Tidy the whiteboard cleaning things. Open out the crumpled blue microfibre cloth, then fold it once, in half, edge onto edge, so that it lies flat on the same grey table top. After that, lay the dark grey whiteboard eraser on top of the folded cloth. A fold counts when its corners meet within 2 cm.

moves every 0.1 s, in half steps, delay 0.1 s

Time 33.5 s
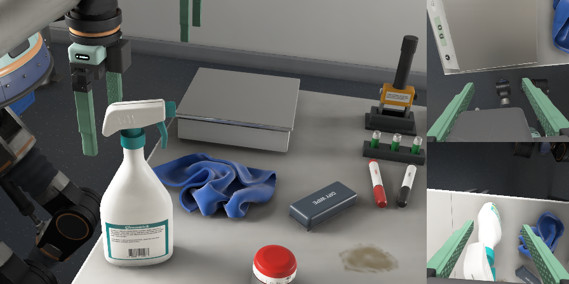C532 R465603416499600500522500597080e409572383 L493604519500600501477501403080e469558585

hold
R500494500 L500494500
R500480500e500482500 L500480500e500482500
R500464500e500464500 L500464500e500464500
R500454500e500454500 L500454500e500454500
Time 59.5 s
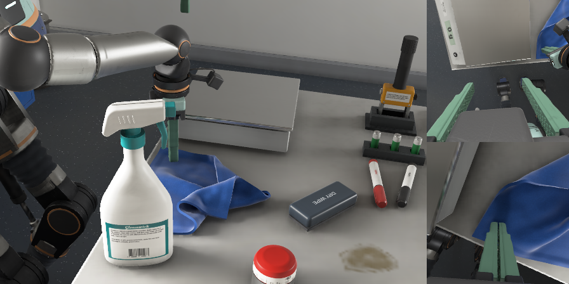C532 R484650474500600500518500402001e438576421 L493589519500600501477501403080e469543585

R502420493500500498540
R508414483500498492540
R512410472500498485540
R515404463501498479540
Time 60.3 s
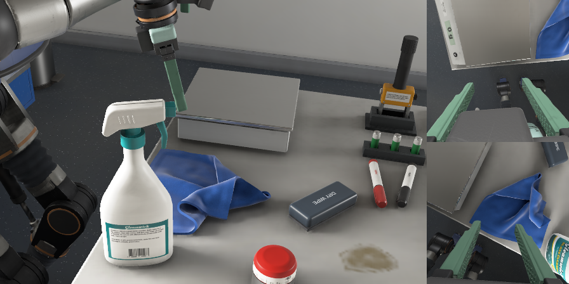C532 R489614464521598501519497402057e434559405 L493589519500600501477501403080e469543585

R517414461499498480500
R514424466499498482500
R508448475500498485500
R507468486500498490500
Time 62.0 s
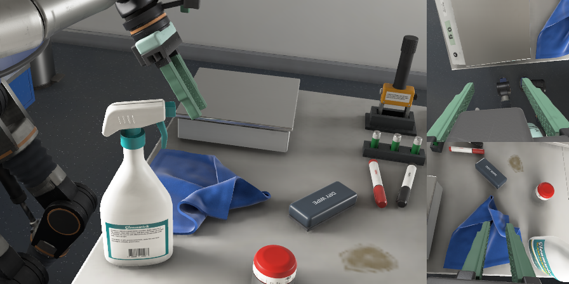C532 R499612444552582477471492405021e428562398 L493588519500600501477501403080e469543585

R526596456503558456500e501568531
R523594459505554453500e507552537
R525584467505536464500e513530536
R524572473503520479500e516510531
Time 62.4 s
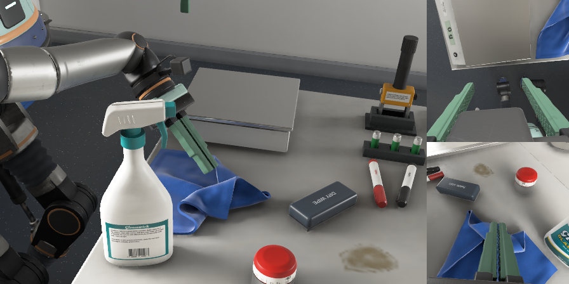C532 R504631437560568457437507423002e429576405 L493589519500600501477501403080e469543585

R521562478501510489500e519498526
R520550483e518490522
R515536486e512492516
R510522491e507496511
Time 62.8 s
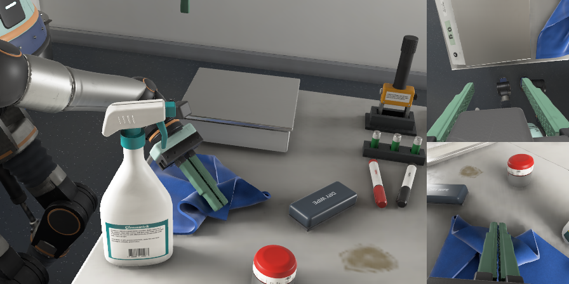C532 R509648431562560450428518433002e433577412 L493589520500600501477501403080e469543585

Re503498505
R500504500
hold
hold
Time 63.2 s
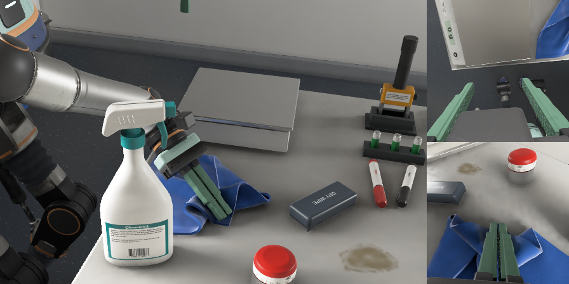C532 R510650430562560449428518433002e434576413 L493588519500600501477501403080e469543585

R500502500
R501502498
R510502491e507490504
R522502482e513482509
R534502473e511486510
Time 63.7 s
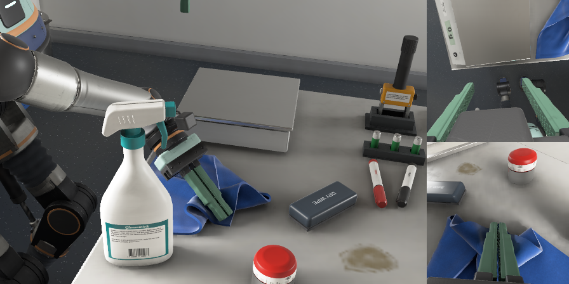C532 R511651429562560450428518433002e435576414 L493589520500600501477501403080e469543585

R542502469
R547502464
R548502463
R547502464
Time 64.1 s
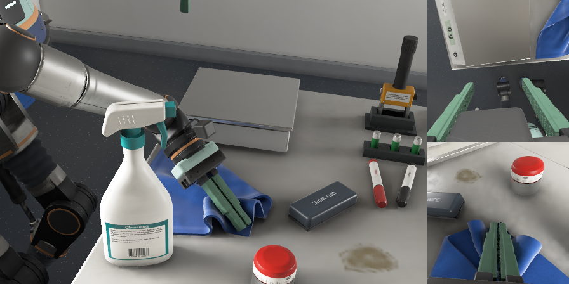C532 R520651422562560449428518433002e437574416 L493588520500600501477501403080e469543585

R545498464500498500500
R533478475
R517452487500498500540
R504426499500498502540
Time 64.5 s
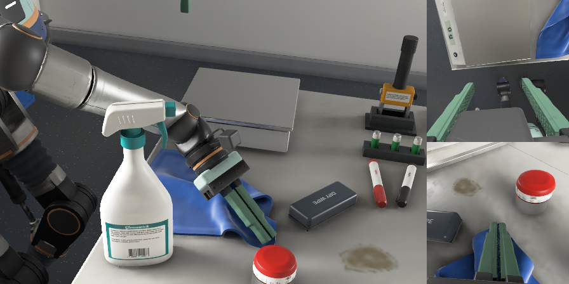C532 R528650416562560450428518432002e438574418 L493589519500600501477501403080e469543585

R489416513500494506540e498438461
R473416532499480519540e493424454
R456420548496464534540
R448420556496456540540
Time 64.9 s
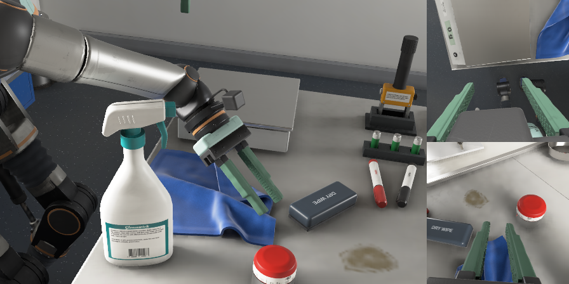C532 R527632418562564454433513427030e437561410 L493589520500600501477501403080e469543585

R445422561495454538540
R444422564497452536500
R442422564498450533500
R444422564499448529500
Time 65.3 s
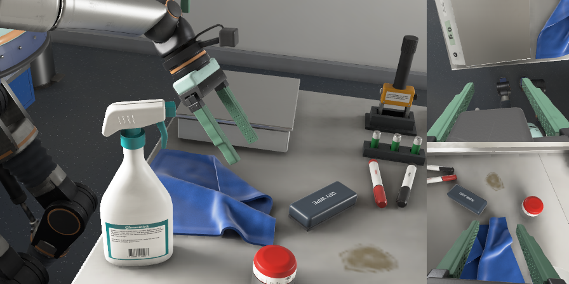C532 R515615431555579472460495408066e432546402 L493589519500600501477501403080e469543585

R444420564501446527500e473444482
R447426559501448522500
R453434551502454518500
R466454537503468514500
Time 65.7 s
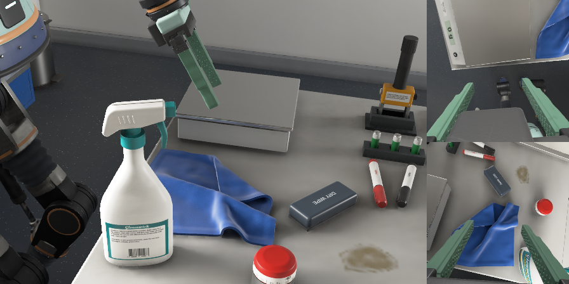C532 R503598444546588492500491400079e426534398 L493588519500600501477501403080e469543585

R479470524504480509500
R490488511501490504500
R497496505
hold
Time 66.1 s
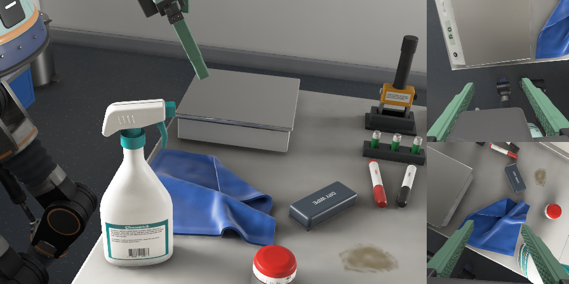C532 R498591450541591501517493402079e424532397 L493589519500600501477501403080e469543585

hold
R502512500505508503460
R504528499510516506460
R506554500515532511460
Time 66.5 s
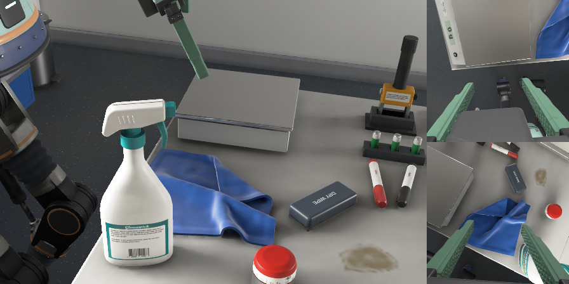C532 R498592450540592501515494401075e425532397 L493588520500600501477501403080e469543585

R506576500520546515460
R508594500524558521460
R511604501527566524466
R511608501525570525500e530552530
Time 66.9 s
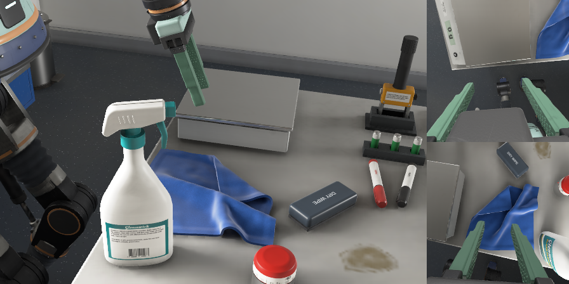C532 R499607450530595503483508402040e429540400 L493589520500600501477501403080e469543585

R509608502520570524500
R509600502516566523500
R506596500514560521500
R506584500507538513500
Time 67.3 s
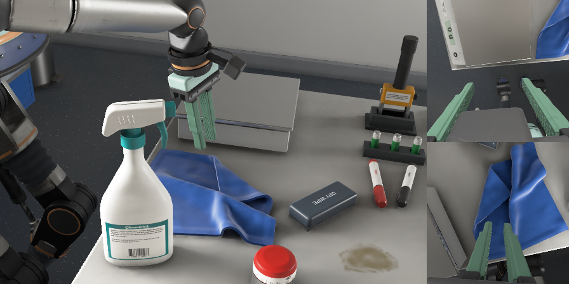C532 R501630451514599507435514426015e436552407 L493589519500600501477501403080e469543585

R505572503
R504560501
R502550501
R502536501
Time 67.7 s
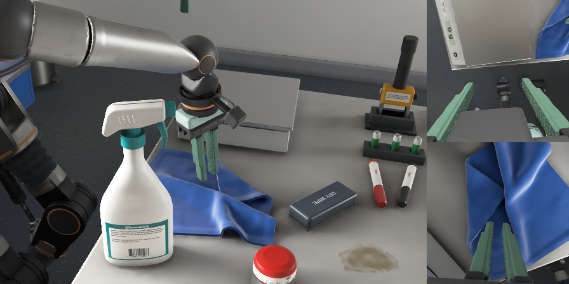C532 R502646451509599508422512438014e438562413 L493589520500600501477501403080e469543585

R502522501500500500500
R502510500
R500504500
hold
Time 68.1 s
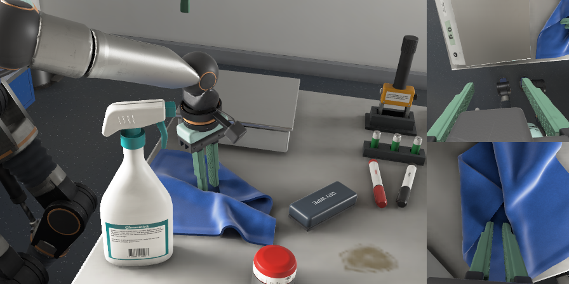C532 R503652451509599508422512438014e439565415 L493589520500600501477501403080e469543585

hold
hold
R500504500
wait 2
R507506504497500503513
R513506511494498508526
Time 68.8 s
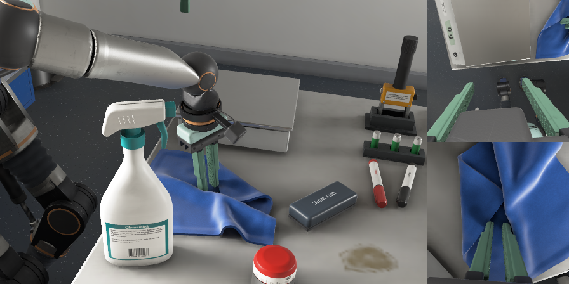C532 R503652451509599508422512438014e439565415 L493588520500600501477501403080e469543585

R516506515494498508500
R516506515495500505526
R516506515
R516506515499500502522
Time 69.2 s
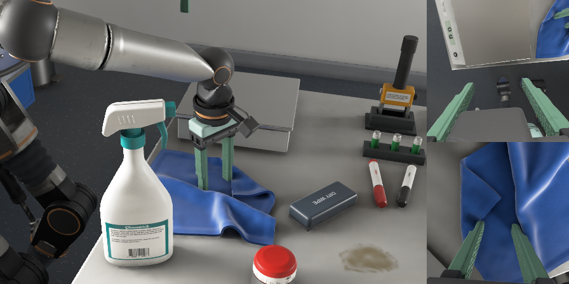C532 R506652454504600503422505437045e442566424 L493589520500600501477501403080e469543585

R516506515
R516506515500500500518
R518506514500500500500
R516506515
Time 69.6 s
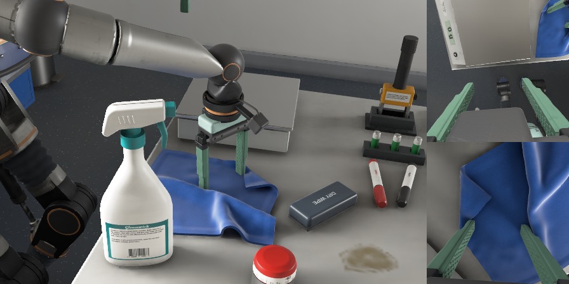C532 R510652457503600502422503437080e444568433 L493588520500600501477501403080e469543585

R511506512
hold
hold
hold
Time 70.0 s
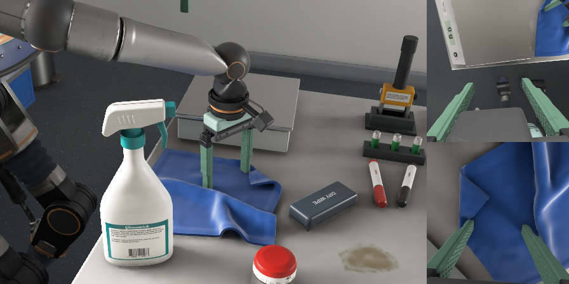C532 R511652458502600502422503437080e445569439 L493588519500600501477501403080e469543585

hold
R500494502
R500480502
R502458500
R500436500
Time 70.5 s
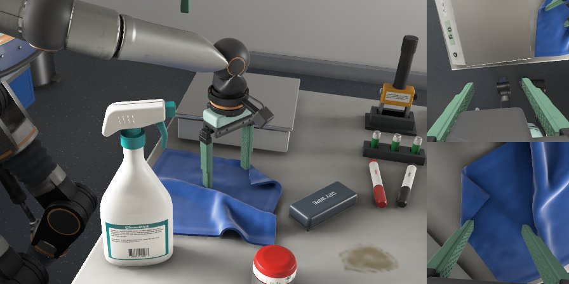C532 R511649458502600502422503437080e445568437 L493589519500600501477501403080e469543585

R496422499500496498500
R490418494499486496500
R485410489497464486500
R478408487495442479500
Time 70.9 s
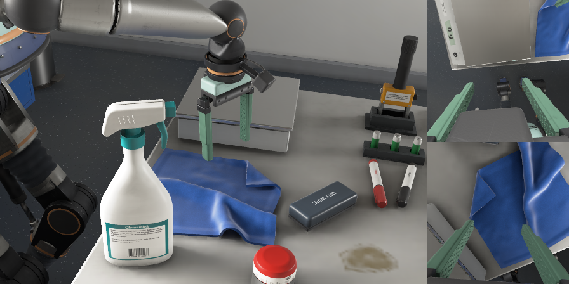C532 R510632457506600501428505431080e445558427 L493589520500600501477501403080e469543585

R471404485492432475500
R469404485487432474500
R469406483483434475500e455438437
R469408485482436476500
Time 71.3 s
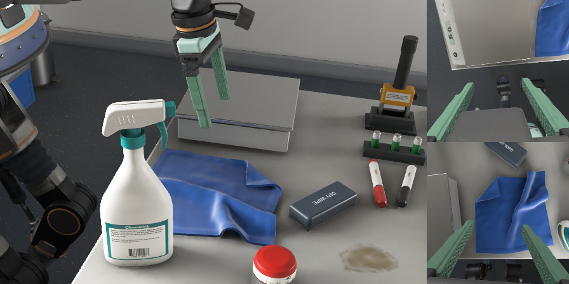C532 R504612454524597501470509405080e437544409 L493589519500600501477501403080e469543585

R471414485480442478500
R476428487481452482500
R483448492484466487500
R490468494490480494500
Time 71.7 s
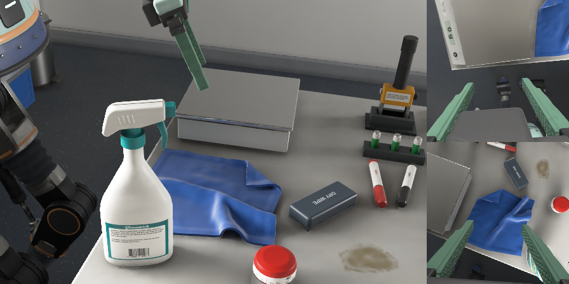C532 R499594451539592501511496401080e427534399 L493589519500600501477501403080e469543585

R497488497498490499500
R500496500
R500502500500500500500
hold
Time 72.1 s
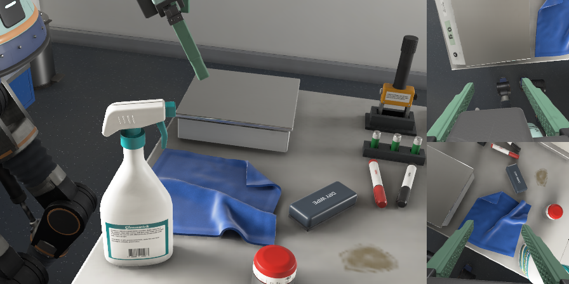C532 R498591450541591501517494402080e425532397 L493589519500600501477501403080e469543585

hold
R504512501502506500460
R512526499502514500460
R522550497503524497460
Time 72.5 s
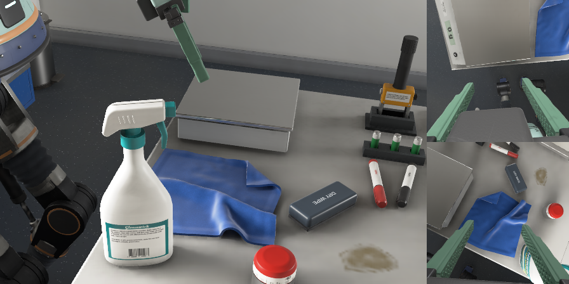C532 R498593450541591500514494401075e425533397 L493588519500600501477501403080e469543585

R530572495507532494460
R537590493509540494460e529536524
R541598492508546492462
R541598492510546489500
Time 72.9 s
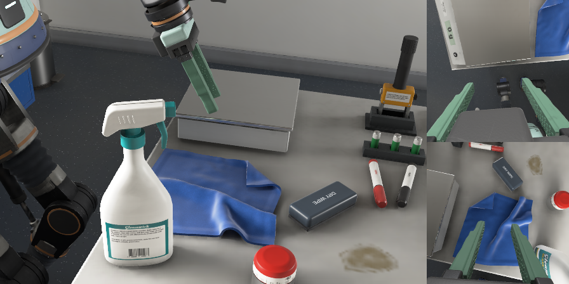C532 R505610449544590493488499401039e430539401 L493589519500600501477501403080e469543585

R541598492512546489500
R541598490512546489500
R537596493509542487500
R531588492506528490500
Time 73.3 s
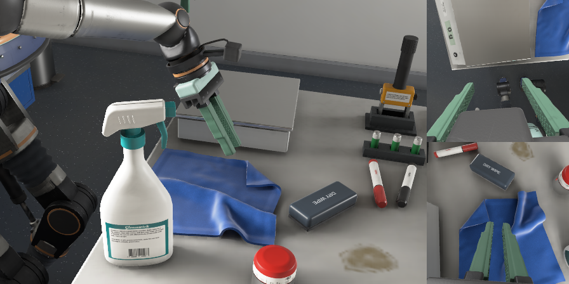C532 R514631447546587485455508411014e437552409 L493588519500600501477501403080e469543585

R525574494503512495500
R519560493
R513552495
R509536496
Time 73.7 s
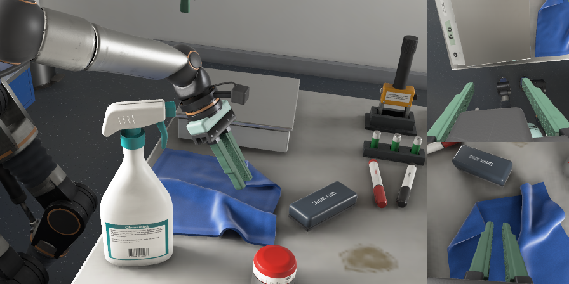C532 R519645446547586482448511416014e439563416 L493589519500600501477501403080e469543585

R507524496
R504512499
hold
hold
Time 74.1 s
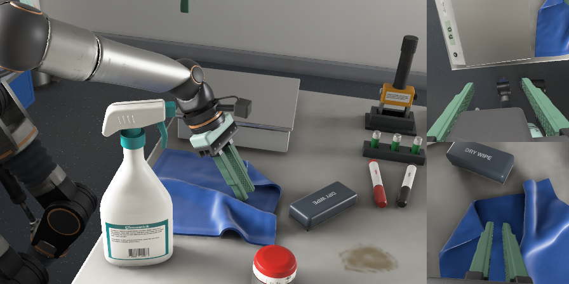C532 R520651446548586482448511415014e440567418 L493589519500600501477501403080e469543585

R500502500
R500504500
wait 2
R506504509497500503513
R511504518493502504526
R514504523493502504500
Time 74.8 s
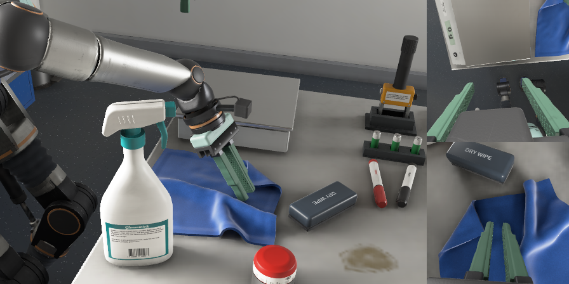C532 R521651446547586481448510415015e440568420 L493588519500600501477501403080e469543585

R512504524495502505530
R512504524
R512506522499500502526
R512504522
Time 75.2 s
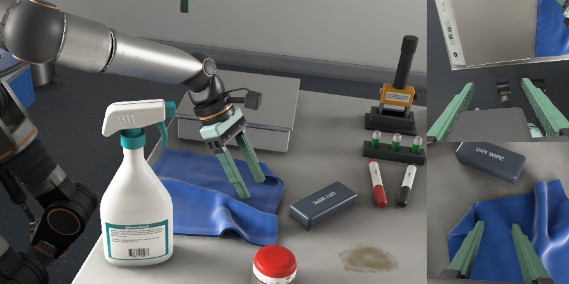C532 R524651451545586477446505416050e443569428 L493589519500600501477501403080e469543585

R514504523498500500521
R515506525
R512506524500500502500
R506504515
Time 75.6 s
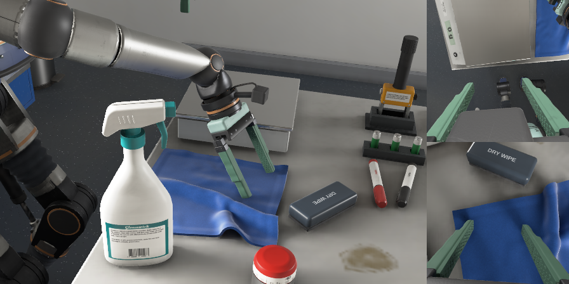C532 R527651455544586475446503416080e444570436 L493589520500600501477501403080e469543585

hold
hold
hold
hold
R497492505
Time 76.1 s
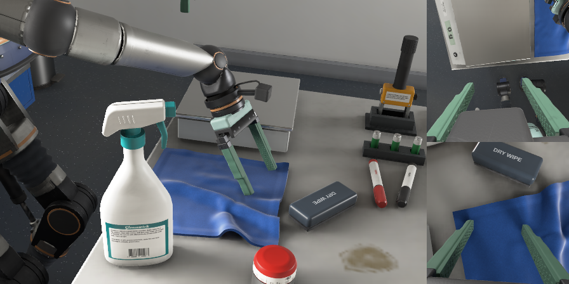C532 R528651457544586475446502416080e444571439 L493588520500600501477501403080e469543585

R493478506
R489454505e505460470
R483432506
R476422504500494502500
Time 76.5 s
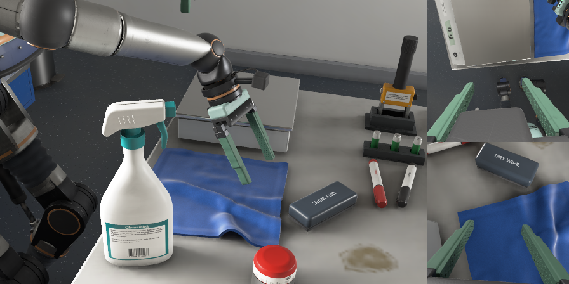C532 R526644458544586475447503416080e445567435 L493589519500600501477501403080e469543585

R469418500499484504500
R459412492498472509500
R450408488497462511500
R446408483495458512500
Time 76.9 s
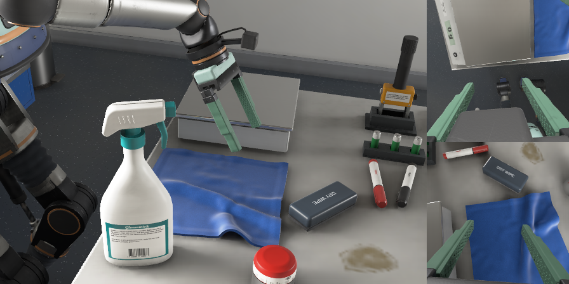C532 R518626457544588481460500408080e443554422 L493589520500600501477501403080e469543585

R446410483494456510500
R446408483496454509500
R446410483496456507500
R450416484497458505500e452454448
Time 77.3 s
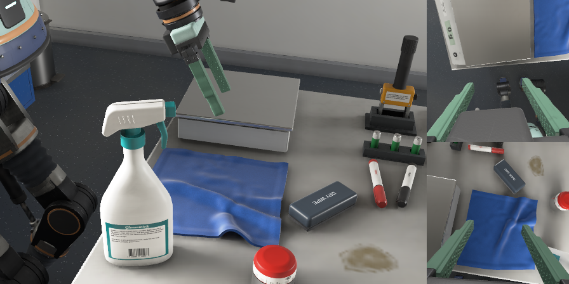C532 R506606453543590492491496400080e435541407 L493589519500600501477501403080e469543585

R457428486497464505500
R468448489497474505500
R482470492499484502500
R493486498
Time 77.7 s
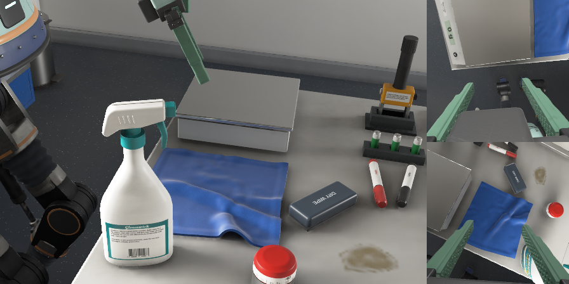C532 R498593450541591500515493401080e426534398 L493588519500600501477501403080e469543585

hold
hold
R500500500
R500502498500500500460
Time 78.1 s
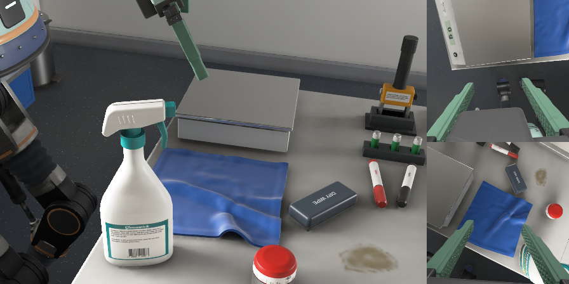C532 R498592450541591501516494402080e425533397 L493589520500600501477501403080e469543585

R497512495497500503460
R491526488493500506460
R484550477486502512460
R478574469482504517460
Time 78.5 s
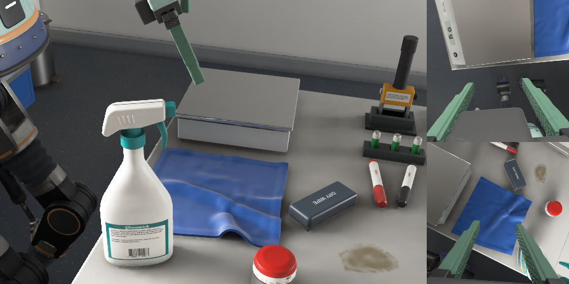C532 R496595448538592497516490402055e425534397 L493589520500600501477501403080e469543585

R472590464478506520460
R466600457474506521464
R464602455472506521500e524528521
R466600457472506521500e528530528
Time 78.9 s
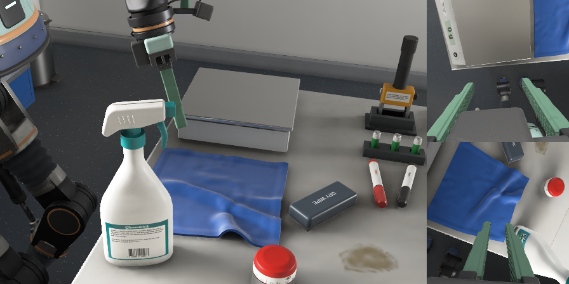C532 R491612441526595483515478404024e429539399 L493589519500600501477501403080e469543585

R469596458472506521500
R472594462476506520500
R482586468484504512500
R490574478493500506500
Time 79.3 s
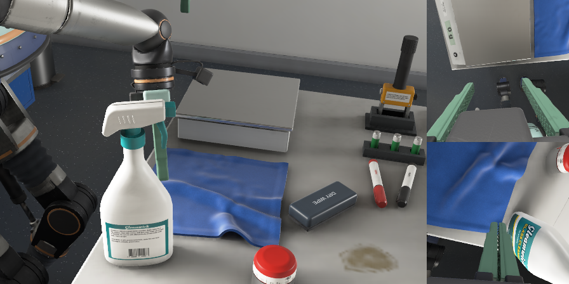C532 R483636431508592462516461409001e435548406 L493589520500600501477501403080e469543585

R498562484
R501554489
R502538491
R500524494
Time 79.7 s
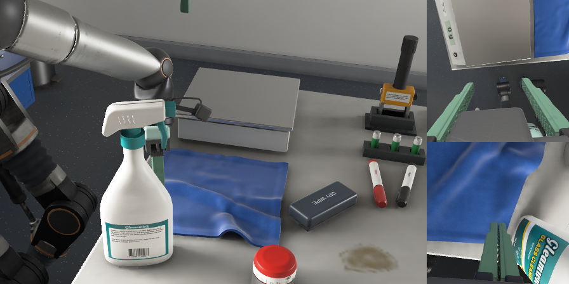C532 R483648428507591460517460410001e436556408 L493589519500600501477501403080e469543585

R501510498
R500504500
hold
hold
R489502507
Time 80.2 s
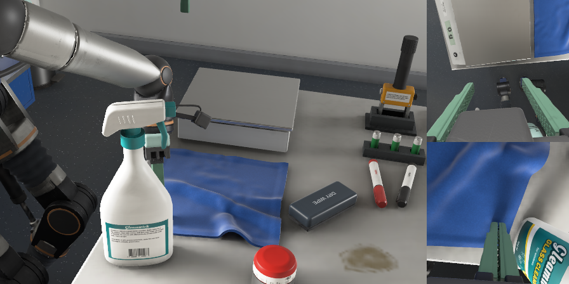C532 R483651427507592460517460410001e436558408 L493589520500600501477501403080e469543585

R479502514500502500500
R466500521
R460494522498502500500
R471466516
